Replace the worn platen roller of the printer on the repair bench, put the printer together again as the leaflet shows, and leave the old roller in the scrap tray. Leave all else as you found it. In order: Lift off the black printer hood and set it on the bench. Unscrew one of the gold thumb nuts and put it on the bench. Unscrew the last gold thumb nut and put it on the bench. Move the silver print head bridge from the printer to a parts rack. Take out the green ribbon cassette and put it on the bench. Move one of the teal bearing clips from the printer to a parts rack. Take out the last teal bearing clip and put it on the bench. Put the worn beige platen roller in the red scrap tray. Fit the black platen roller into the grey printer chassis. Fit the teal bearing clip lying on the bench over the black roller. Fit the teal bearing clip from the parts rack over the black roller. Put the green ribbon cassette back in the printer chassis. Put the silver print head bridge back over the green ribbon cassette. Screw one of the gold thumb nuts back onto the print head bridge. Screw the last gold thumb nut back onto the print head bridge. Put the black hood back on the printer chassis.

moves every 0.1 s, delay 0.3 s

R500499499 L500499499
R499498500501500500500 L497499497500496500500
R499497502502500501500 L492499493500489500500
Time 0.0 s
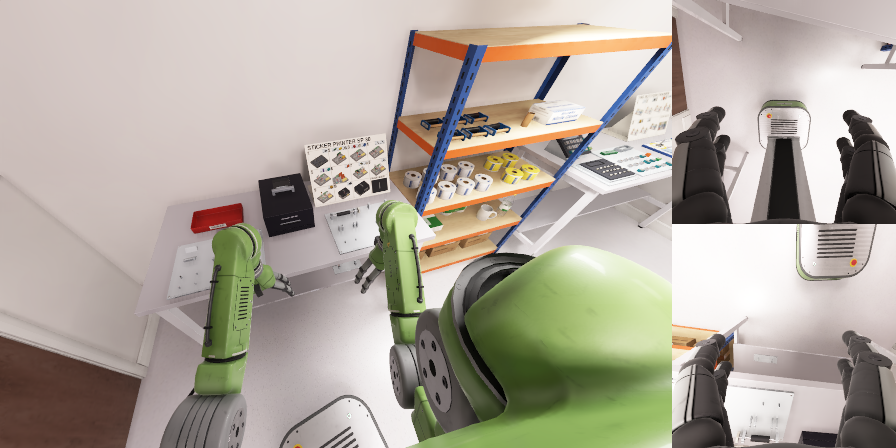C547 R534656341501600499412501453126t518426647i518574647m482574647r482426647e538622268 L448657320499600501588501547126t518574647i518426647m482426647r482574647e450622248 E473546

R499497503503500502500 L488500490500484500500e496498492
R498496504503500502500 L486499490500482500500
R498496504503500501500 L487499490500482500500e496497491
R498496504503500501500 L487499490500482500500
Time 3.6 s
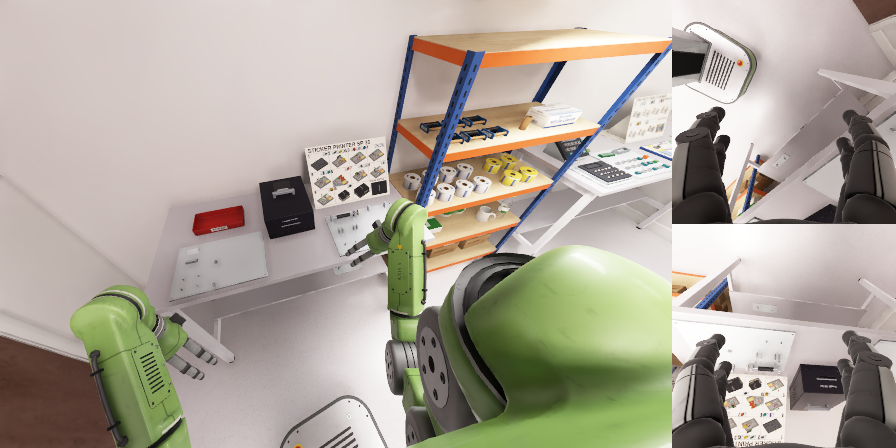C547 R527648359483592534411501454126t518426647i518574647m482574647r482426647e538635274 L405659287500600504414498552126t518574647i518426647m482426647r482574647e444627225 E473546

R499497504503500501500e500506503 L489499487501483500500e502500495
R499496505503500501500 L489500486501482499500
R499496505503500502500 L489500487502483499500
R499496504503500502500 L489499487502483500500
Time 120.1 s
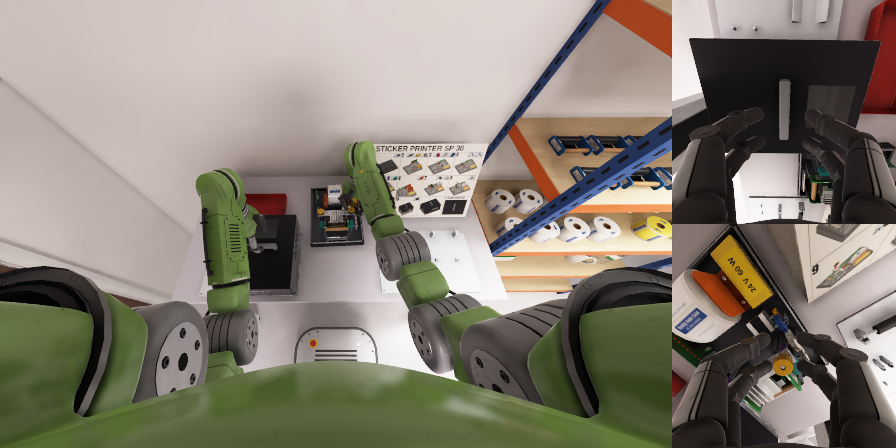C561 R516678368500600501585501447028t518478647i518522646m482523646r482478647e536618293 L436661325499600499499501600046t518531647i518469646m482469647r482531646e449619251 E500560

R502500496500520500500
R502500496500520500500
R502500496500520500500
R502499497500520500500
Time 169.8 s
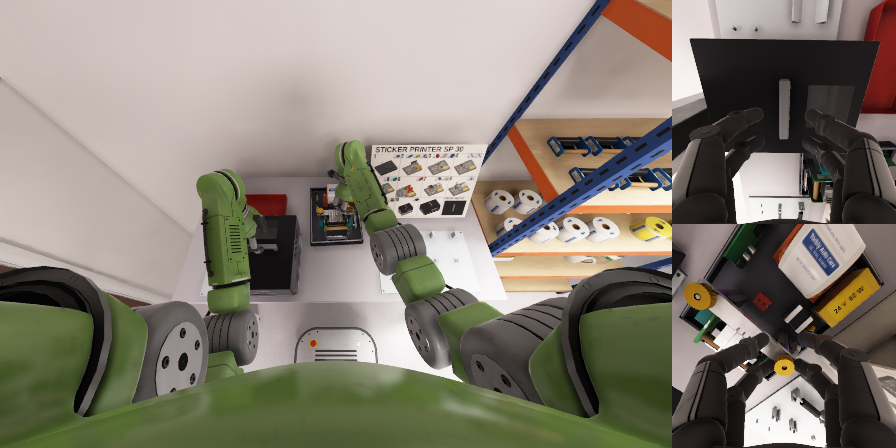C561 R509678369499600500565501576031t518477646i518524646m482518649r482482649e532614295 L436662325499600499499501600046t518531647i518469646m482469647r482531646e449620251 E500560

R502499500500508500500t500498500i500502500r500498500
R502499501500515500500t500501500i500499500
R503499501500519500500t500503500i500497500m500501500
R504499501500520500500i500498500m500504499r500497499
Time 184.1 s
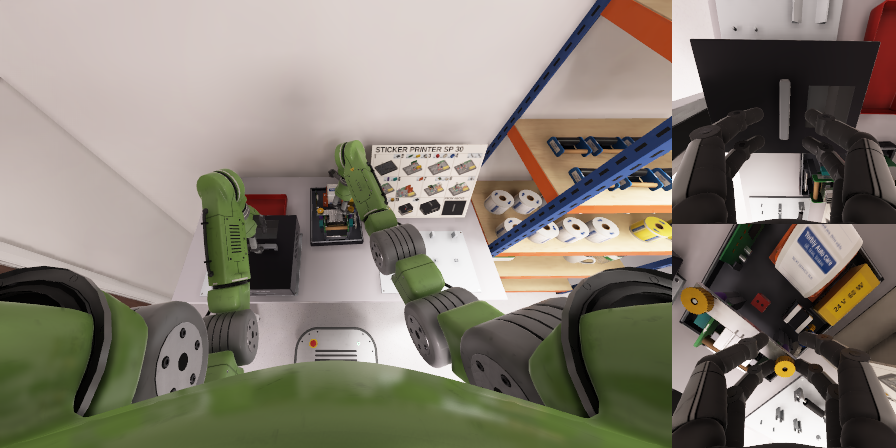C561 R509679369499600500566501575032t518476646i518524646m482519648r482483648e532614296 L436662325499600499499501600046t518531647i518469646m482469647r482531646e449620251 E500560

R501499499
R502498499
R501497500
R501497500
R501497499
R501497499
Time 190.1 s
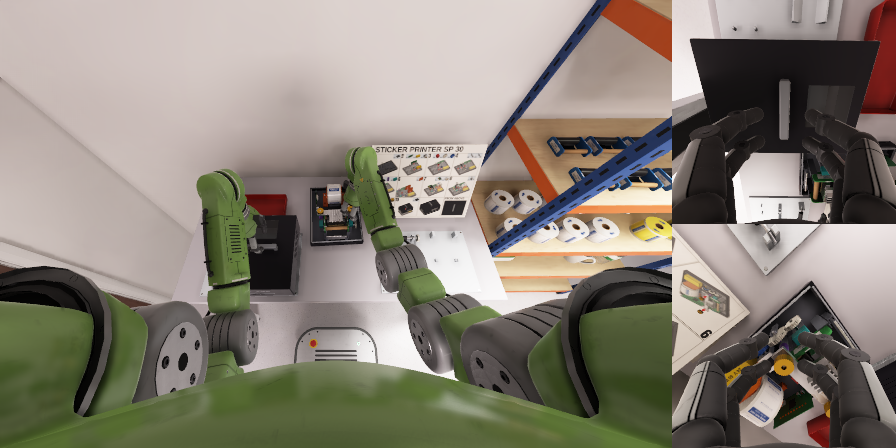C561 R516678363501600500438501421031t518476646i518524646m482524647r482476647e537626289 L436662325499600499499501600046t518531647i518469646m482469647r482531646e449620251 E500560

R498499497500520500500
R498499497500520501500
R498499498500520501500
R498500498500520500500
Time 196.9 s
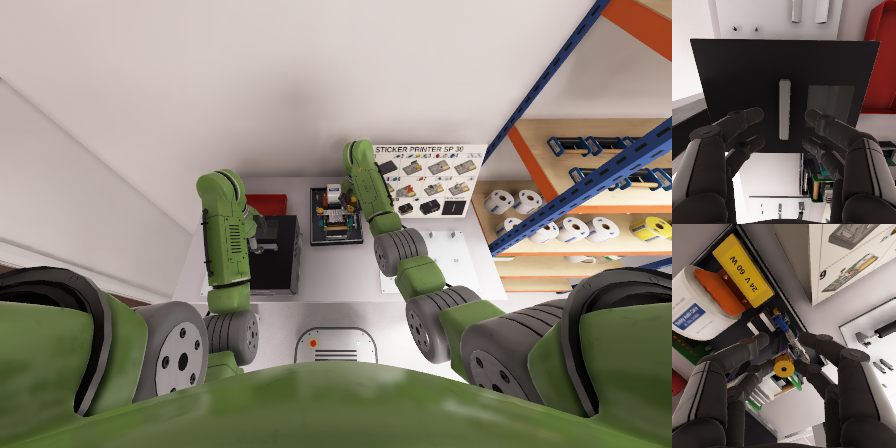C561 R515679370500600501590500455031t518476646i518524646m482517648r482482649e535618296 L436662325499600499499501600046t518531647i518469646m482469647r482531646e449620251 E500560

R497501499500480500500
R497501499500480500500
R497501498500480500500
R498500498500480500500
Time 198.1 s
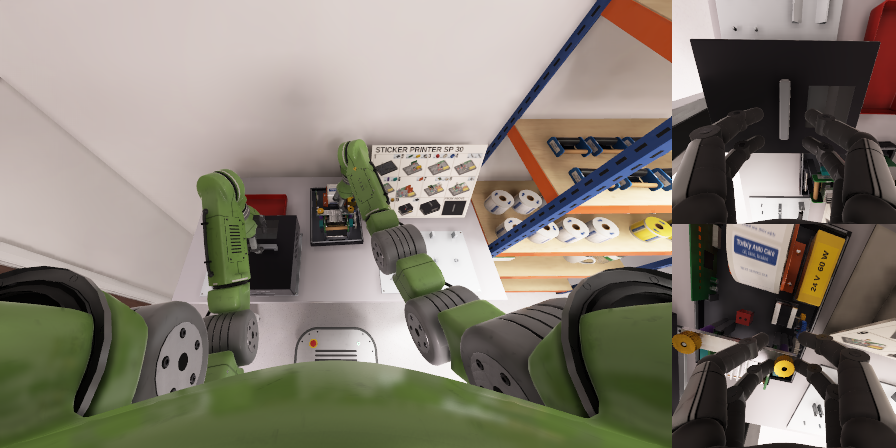C561 R511679370499600500592501539031t518476646i518524646m482518648r482482649e533615296 L436662325499600499499501600046t518531647i518469646m482469647r482531646e449620251 E500560

R499501496500480500500
R499501496500480500500
R500501496500485500500
R501501497500492500500
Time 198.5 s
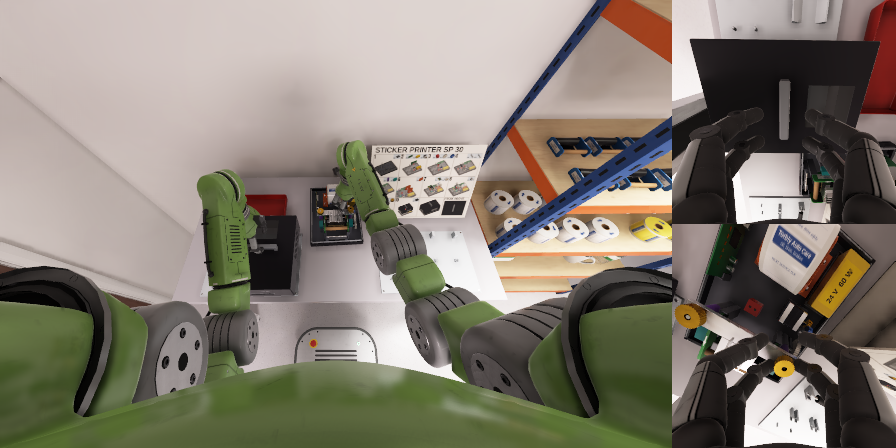C561 R510679369499600500577501564031t518476646i518524646m482518648r482482649e533614296 L436662325499600499499501600046t518531647i518469646m482469647r482531646e449620251 E500560

R501501498500498500500
hold
hold
R502500498
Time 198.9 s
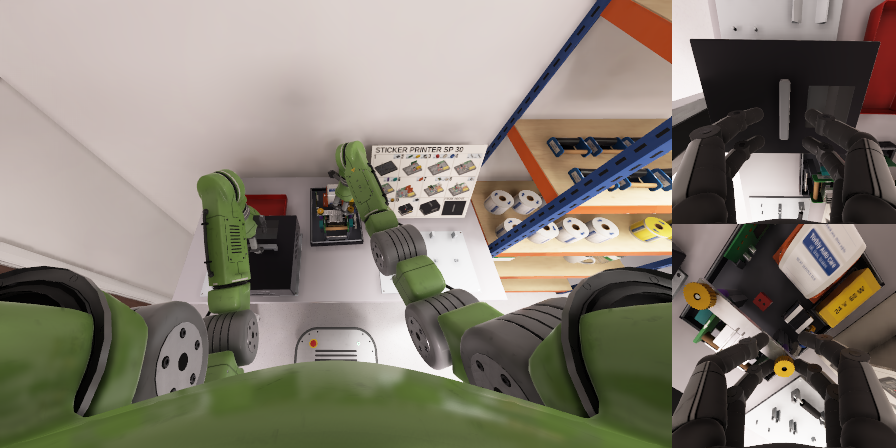C561 R509679369499600500564501577031t518476646i518524646m482518648r482482649e533614295 L436662325499600499499501600046t518531647i518469646m482469647r482531646e449620251 E500560

R502499498
R501499498
R501498498
hold
Rr500510497
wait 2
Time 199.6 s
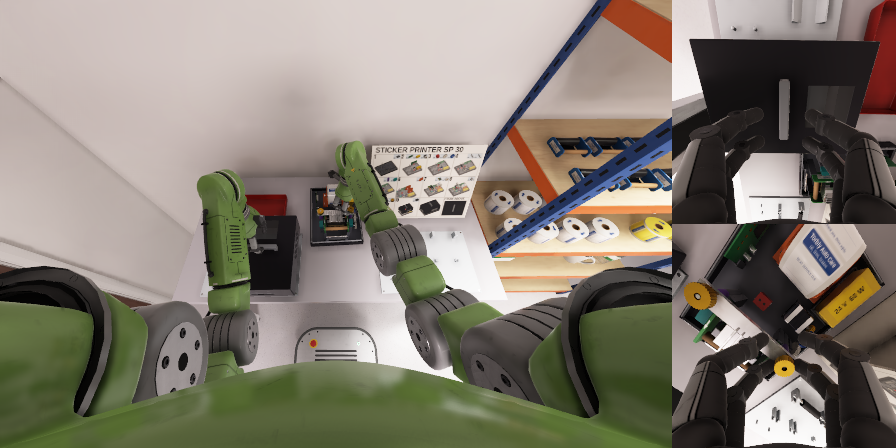C561 R510679369499600500564501577031t518476646i518524646m482518648r482482649e533614295 L436662325499600499499501600046t518531647i518469646m482469647r482531646e449620251 E500560

Rm500494498r500505499
R501497499m500499500r500501500
Rt500499500i500501500m500501500r500499500
R501496499t500498500i500502500m500501500r500498500
R501497499500505500500t500497500i500503500m500502499r500498499
R502498500500512500500t500499500i500501500
R502499501500518500500t500502500i500499500m500501500
R503499502501520500500t500503500i500497500
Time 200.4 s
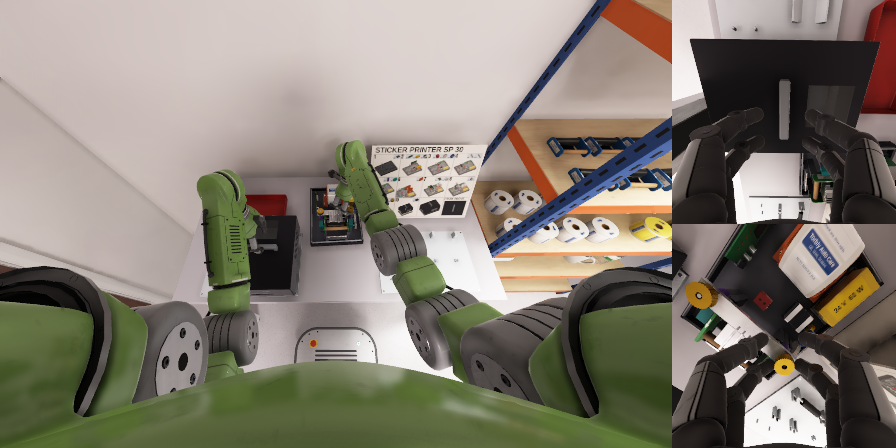C561 R510678369499600500565501576033t518475646i518525646m482520649r482480649e533614295 L436662325499600499499501600046t518531647i518469646m482469647r482531646e449620251 E500560

R503499501501520500500i500498500m500504499r500497499
R503499500500520500500r500495499
R503498500500520500500m500503499r500497499
R503498500500520500500m500501499
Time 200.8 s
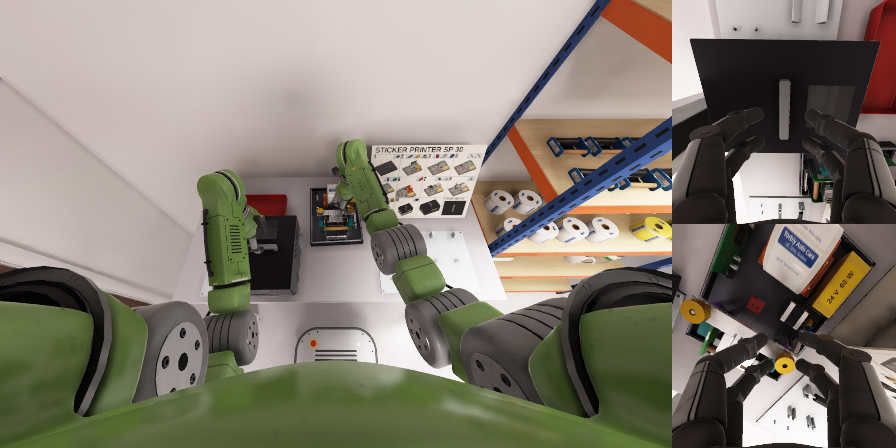C561 R510678369499600500580501561033t518476646i518525646m482521648r482479648e533614296 L436662325499600499499501600046t518531647i518469646m482469647r482531646e449620251 E500560

R504499500500520500500
R504500500500520500500
R504500499500520500500
R503500498500520500500
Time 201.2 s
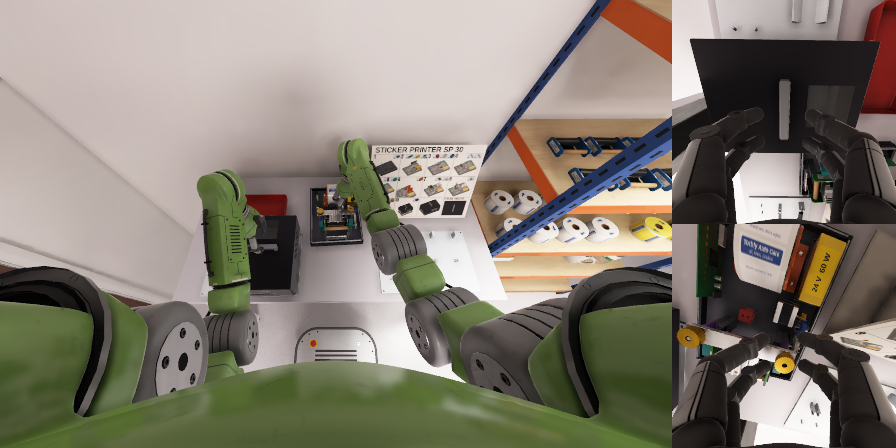C561 R511678370499600501594501535031t518477646i518524646m482524647r482476647e533615296 L436662325499600499499501600046t518531647i518469646m482469647r482531646e449620251 E500560

R504499498500520500500
R504499499500520500500t500499500
R504499499500520500500
R503499499500520500500
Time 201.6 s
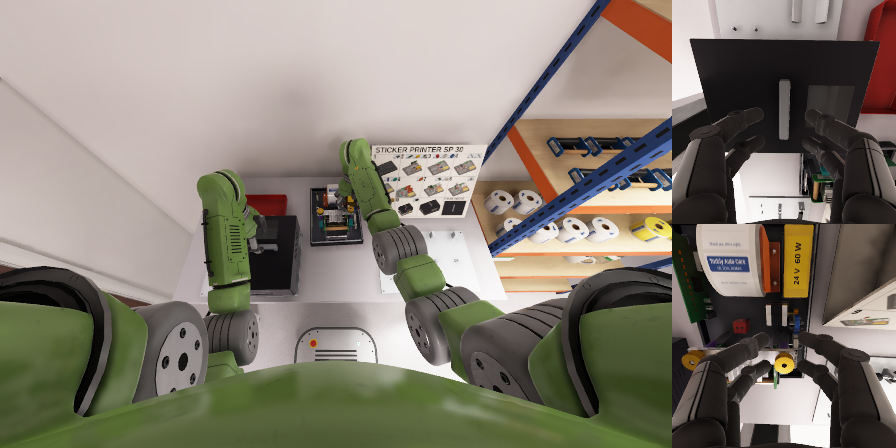C561 R512678370499600501600501507031t518477646i518524646m482524646r482476647e534616296 L436662325499600499499501600046t518531647i518469646m482469647r482531646e449620251 E500560

R503500498500520500500
R504500498500520500500
R504500497500520500500
R504499497501520500500
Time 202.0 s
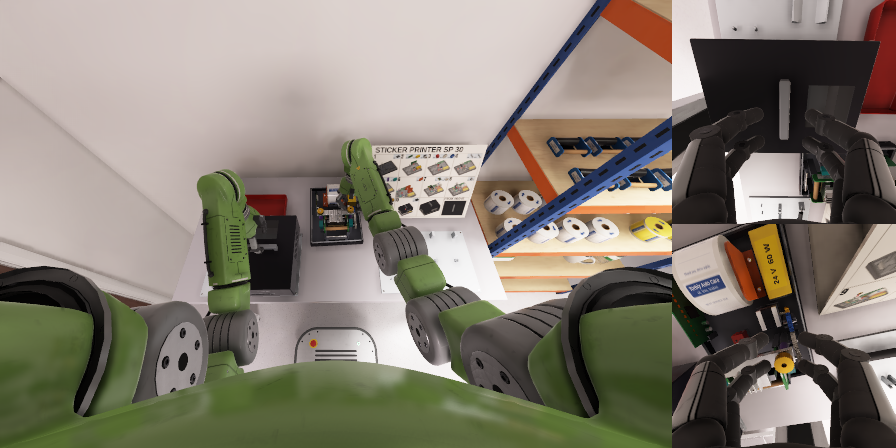C561 R514678370499600501598501478032t518476646i518524646m482524646r482476647e535617296 L436662325499600499499501600046t518531647i518469646m482469647r482531646e449620251 E500560

R503499497500520500500
R503499498500520500500
R503499498500520500500
R503499497500520500500
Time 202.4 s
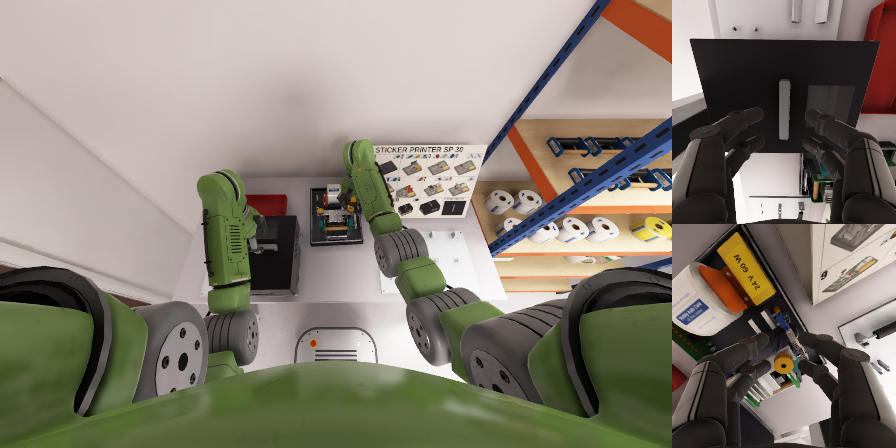C561 R515678369500600501587501451032t518476646i518524646m482524646r482476647e535618295 L436662325499600499499501600046t518531647i518469646m482469647r482531646e449620251 E500560

R503499496500520500500
R502499496500520500500
R502500496500520500500
R502499496500519500500
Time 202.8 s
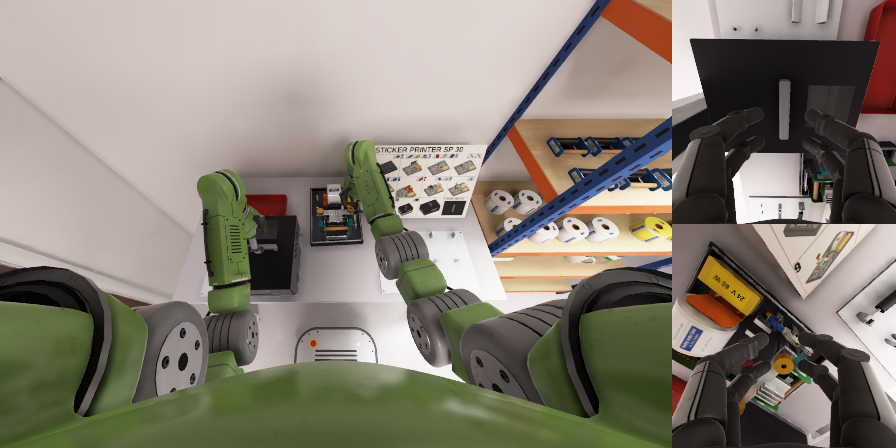C561 R516678369500600501570501428032t518476646i518524646m482524646r482476647e536619294 L436662325499600499499501600046t518531647i518469646m482469647r482531646e449620251 E500560

R502500496500519500500
R502499496500520500500
R502499496500520500500
R502499496500520500500
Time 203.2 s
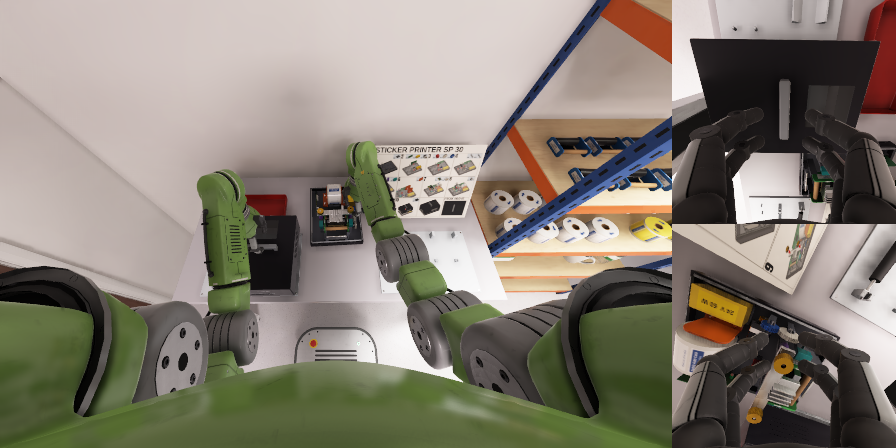C561 R516678368500600501547501412032t518476646i518524646m482524646r482476647e536621293 L436662325499600499499501600046t518531647i518469646m482469647r482531646e449620251 E500560

R501499496500520500500
R501500496500520500500
R500500496500520500500
R500500496500520500500
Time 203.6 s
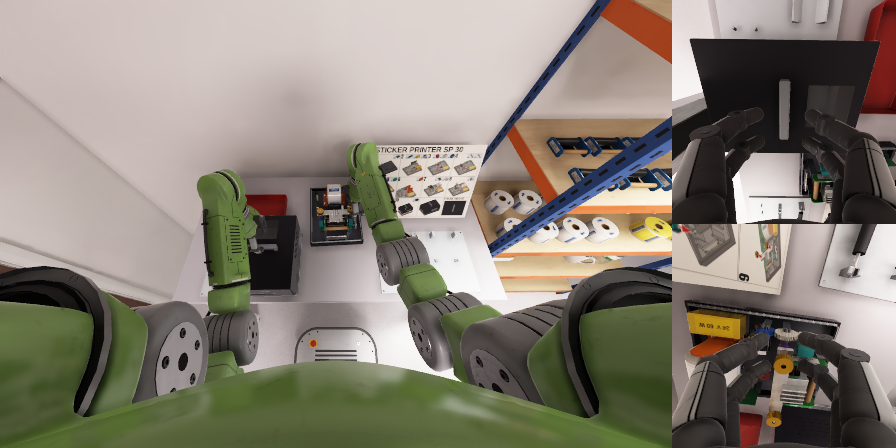C561 R517678367500600501520501402032t518476646i518524646m482524646r482476647e537622292 L436662325499600499499501600046t518531647i518469646m482469647r482531646e449620251 E500560

R499499496500520500500
R499499496500520500500
R500499496500520500500
R500499496499520500500
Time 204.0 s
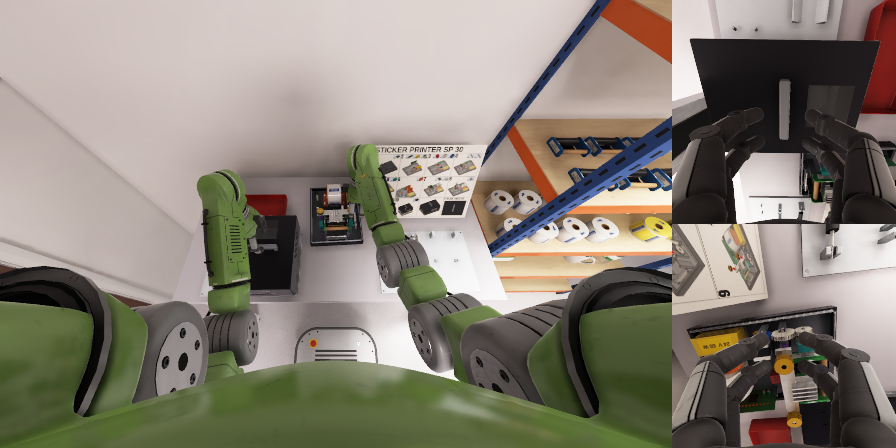C561 R517678366501600501491501400032t518476646i518524646m482524646r482476647e537623291 L436662325499600499499501600046t518531647i518469646m482469647r482531646e449620251 E500560

R499499496500520500500
R499499496500520500500
R499499495500520500500
R498499496500520500500
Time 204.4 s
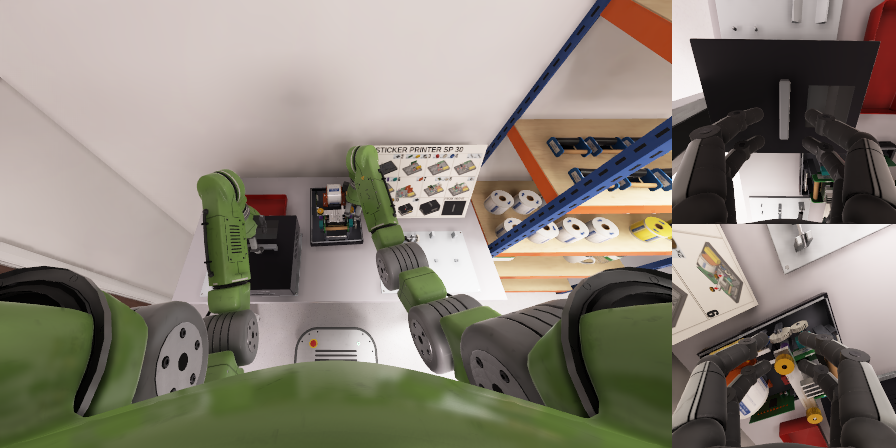C561 R517678364501600500463501407032t518476646i518524646m482524646r482476647e537624290 L436662325499600499499501600046t518531647i518469646m482469647r482531646e449620251 E500560

R498500496500520500500
R498500497500519500500
R498499497500519500500
R498499497500520500500
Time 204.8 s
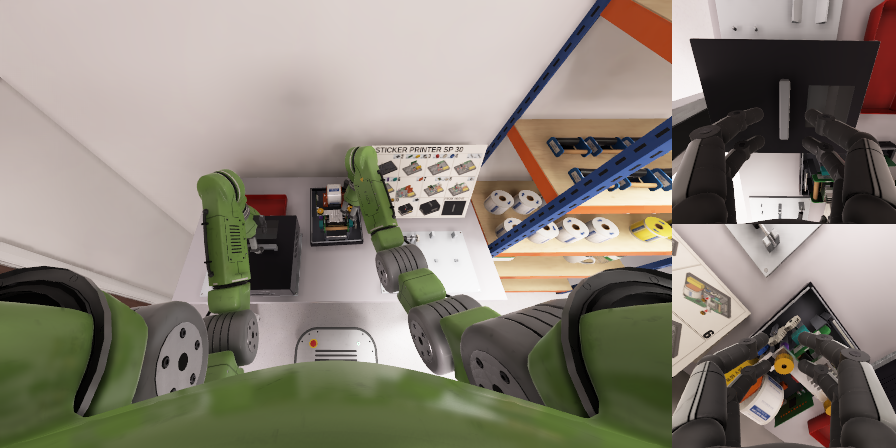C561 R516678363501600500438501422032t518476646i518524646m482524646r482476647e537626289 L436662325499600499499501600046t518531647i518469646m482469647r482531646e449620251 E500560

R498499497500520500500
R498499497500520500500
R498499498500520500500
R498499498500520500500
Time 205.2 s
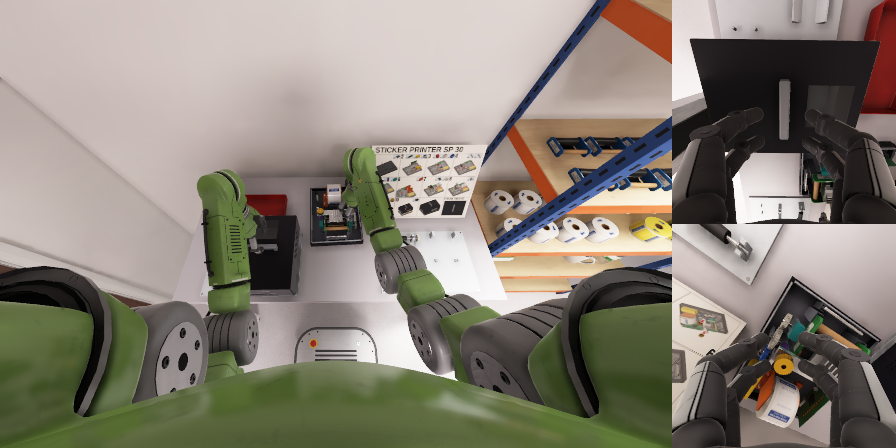C561 R515678362502600500418501442032t518476646i518524646m482524646r482476647e536626288 L436662325499600499499501600046t518531647i518469646m482469647r482531646e449620251 E500560

R497499498500520500500
R497500498500520500500
R498500499500515501500
R500500499500508501500
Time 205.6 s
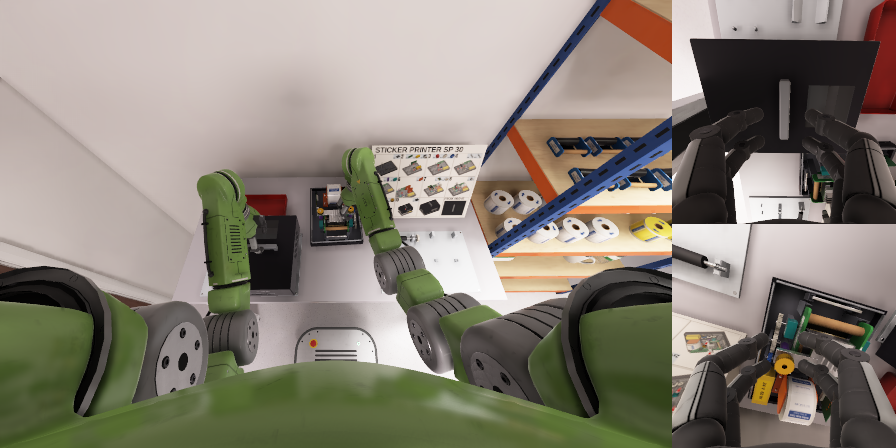C561 R514677362501600499405501468032t518476646i518524646m482524646r482476647e536627288 L436662325499600499499501600046t518531647i518469646m482469647r482531646e449620251 E500560

hold
hold
hold
R500500499
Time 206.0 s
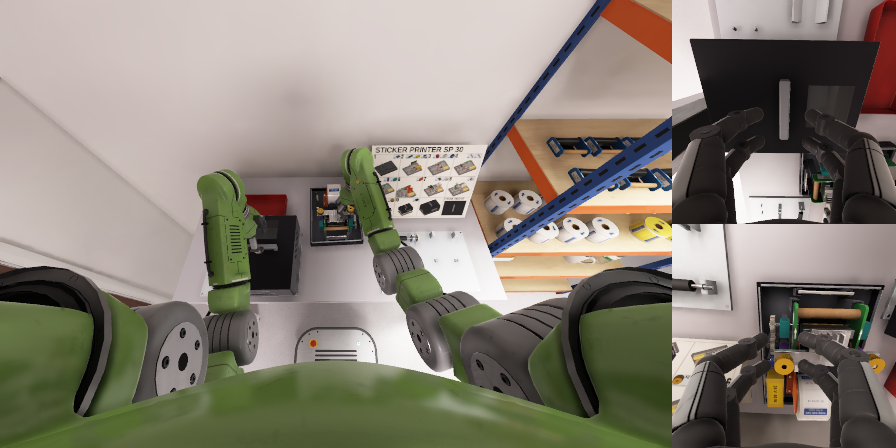C561 R513678362501600499401500489032t518476646i518524646m482524646r482476647e536627288 L436662325499600499499501600046t518531647i518469646m482469647r482531646e449620251 E500560

R500501499
R500502498501500499500
R500502498
hold
hold
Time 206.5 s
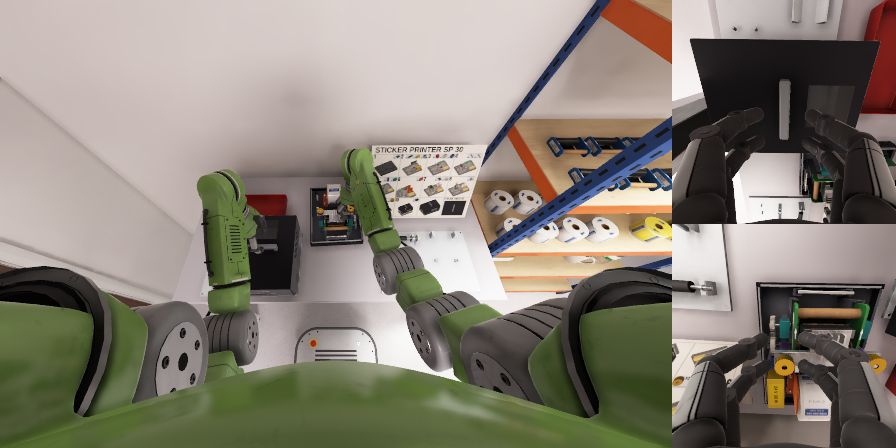C561 R513678362501600499401500489032t518476646i518524646m482524646r482476647e536627288 L436662325499600499499501600046t518531647i518469646m482469647r482531646e449620251 E500560

hold
Rm500494501r500507500
hold
Rm500494501r500508500
Rm500492499r500508499
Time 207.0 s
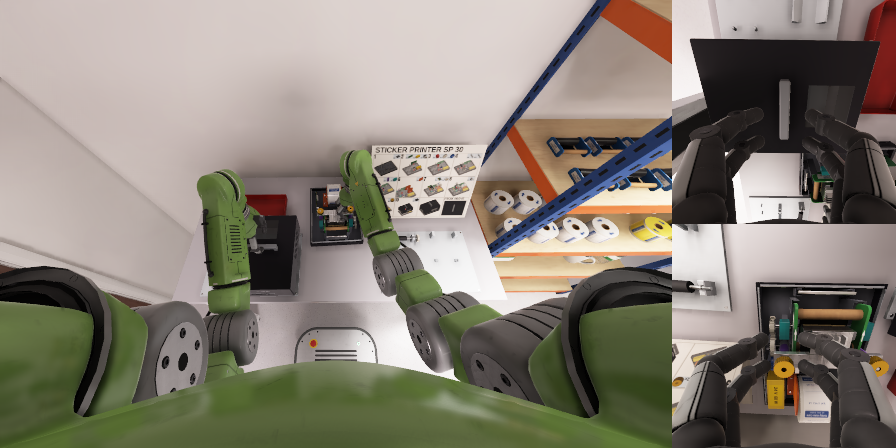C561 R513679361501600500401501489032t518476646i518524646m482524646r482476647e535628288 L436662325499600499499501600046t518531647i518469646m482469647r482531646e449620251 E500560

Rm500491499r500509499
Rm500491498r500510498
R500500499r500511497
Rr500513496
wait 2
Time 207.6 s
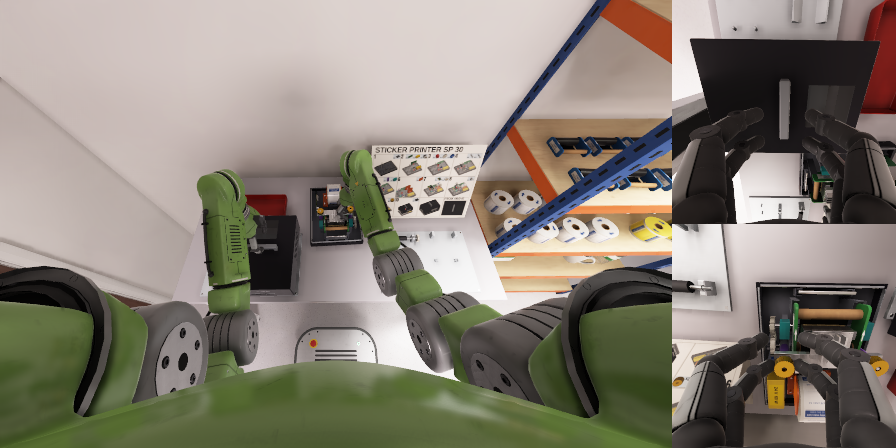C561 R513679362502600500401501489032t518476646i518524646m482518648r482482648e535628288 L436662325499600499499501600046t518531647i518469646m482469647r482531646e449620251 E500560

R501500499500495500500
R502500500500488500500
R503500500499482500500
R503500500499480500500
R502500501500479500500
R502500501500479500500
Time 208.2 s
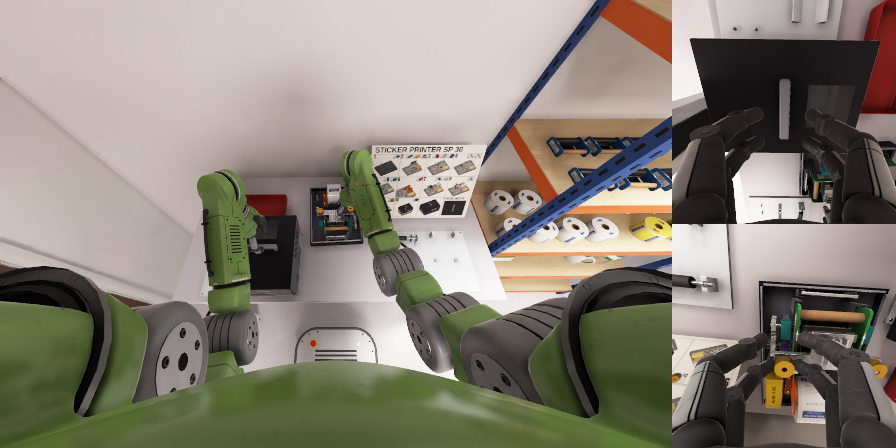C561 R513679362502600500402501482032t518476646i518524646m482518648r482482648e535628288 L436662325499600499499501600046t518531647i518469646m482469647r482531646e449620251 E500560

R502500500500480500500
R502500500500480500500
R502500500500479500500
R501500501500479500500
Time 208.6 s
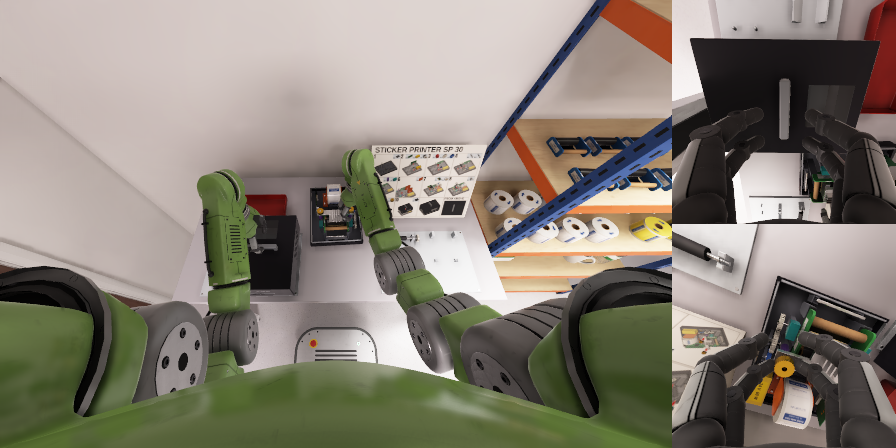C561 R514679362502600500411501455032t518476646i518524646m482518648r482482648e536627289 L436662325499600499499501600046t518531647i518469646m482469647r482531646e449620251 E500560

R501500501500480500500
R501500501500480500500
R501500501500479500500
R501500501500479500500
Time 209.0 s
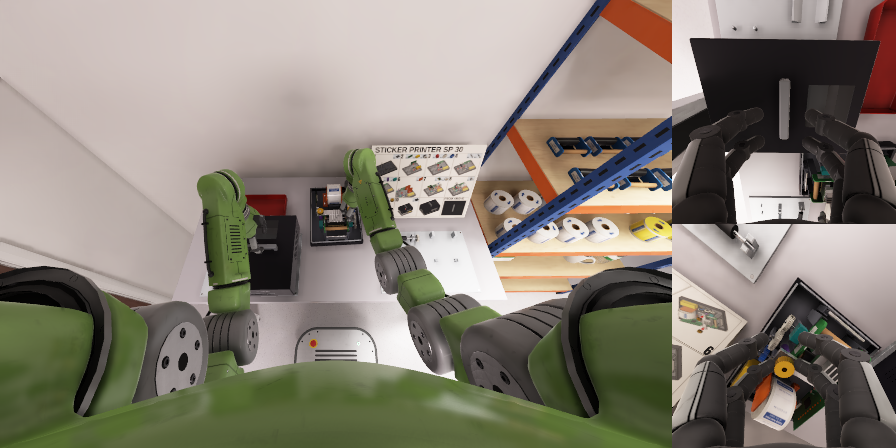C561 R515679363502600500427502431032t518476646i518524646m482518648r482482648e536626289 L436662325499600499499501600046t518531647i518469646m482469647r482531646e449620251 E500560

R501500501500480500500
R501500501500480500500
R500500501500479500500
R500500501499479500500
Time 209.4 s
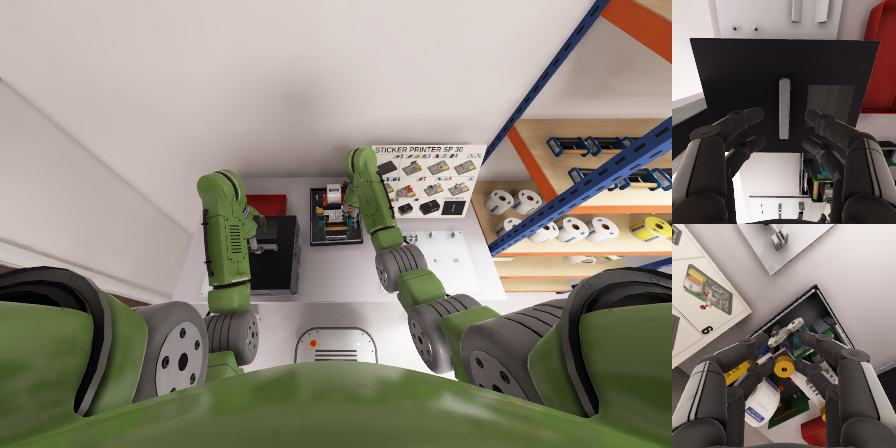C561 R516679364502600501450502413032t518476646i518524646m482518648r482482648e536626289 L436662325499600499499501600046t518531647i518469646m482469647r482531646e449620251 E500560

R500499501499479500500
R499499501500480500500
R499500501500480500500
R499500501500479500500
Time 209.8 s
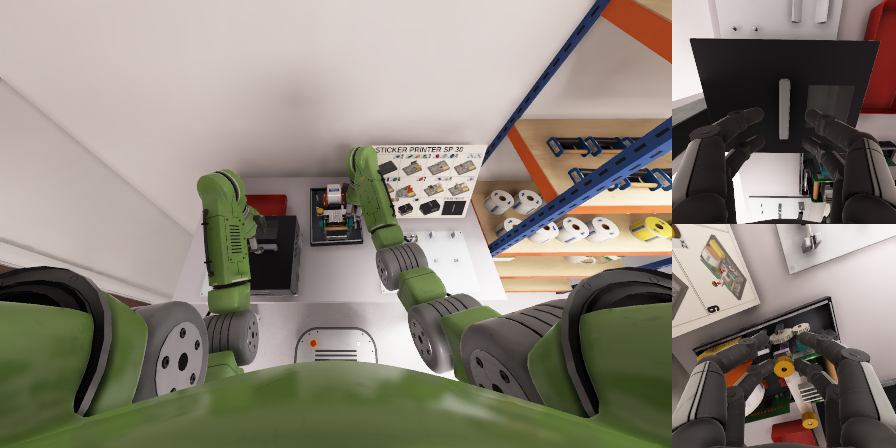C561 R517679365502600501477501403032t518476646i518524646m482518648r482482648e537624290 L436662325499600499499501600046t518531647i518469646m482469647r482531646e449620251 E500560

R499499501500479500500
R498499500500480500500
R498499500500480500500
R498500500500479500500
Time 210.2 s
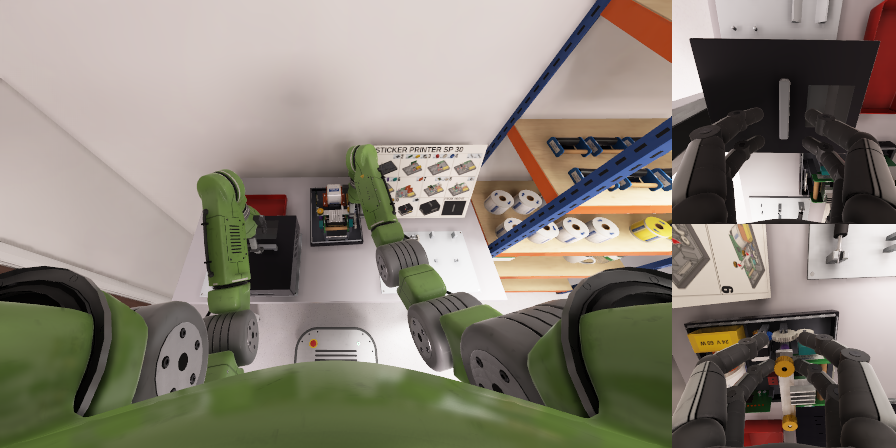C561 R517679366502600501505501400032t518476646i518524646m482518648r482482648e536623291 L436662325499600499499501600046t518531647i518469646m482469647r482531646e449620251 E500560

R498500500500479500500
R498500501500479500500
R498500501500480500500
R498500500500480500500
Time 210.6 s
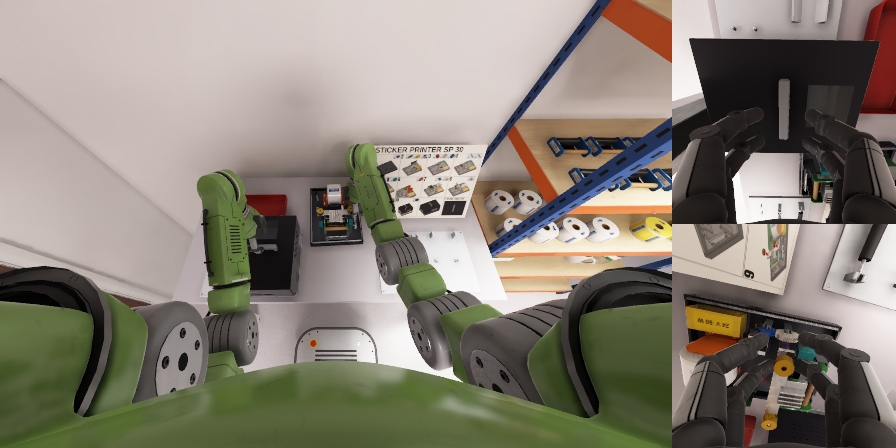C561 R517679367501600501533501406032t518476646i518524646m482518648r482482649e536622292 L436662325499600499499501600046t518531647i518469646m482469647r482531646e449620250 E500560

R498500500500480500500
R498500500499479500500
R498500500499479500500
R498500500500479500500
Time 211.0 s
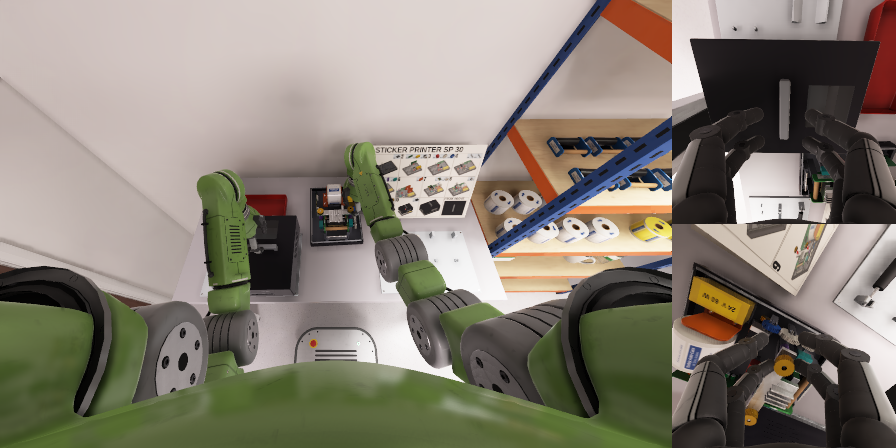C561 R516679368501600502559501419032t518476646i518524646m482518648r482482649e536620293 L436662325499600499499501600046t518531647i518469646m482469647r482531646e449620251 E500560

R498500500500480501500
R498500499500480501500
R498500499500480500500
R497500499500480500500
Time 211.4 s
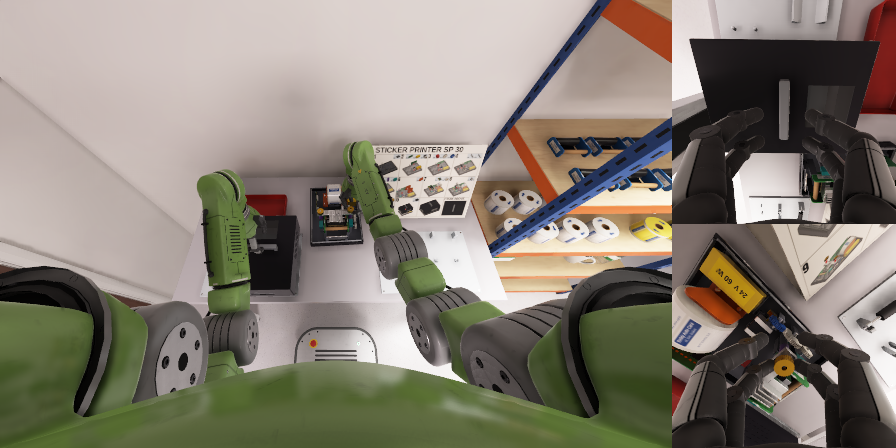C561 R515679369501600501580500440032t518476646i518524646m482518648r482482648e535619294 L436662325499600499499501600046t518531647i518469646m482469647r482531646e449620251 E500560

R497500499500480500500
R497500499500479500500
R497500499500479500500
R497500499500480500500
